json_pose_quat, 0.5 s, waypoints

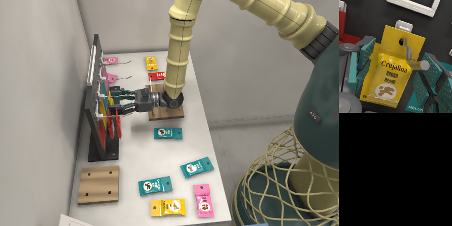R 831 -333 163, 98 -18 -1, -18 -98 1, 65. Base. Camera 836 439 951, -19 -63 -75, -96 28 0
{"arm": {"position": [0.831, -0.333, 0.163], "rotation": [0.068, 0.707, -0.061, 0.701], "gripper": 0.065}, "base": [0.000, 0.000, 0.000]}

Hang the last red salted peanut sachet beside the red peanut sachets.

{"arm": {"position": [0.801, -0.328, 0.163], "gripper": 0.070}}
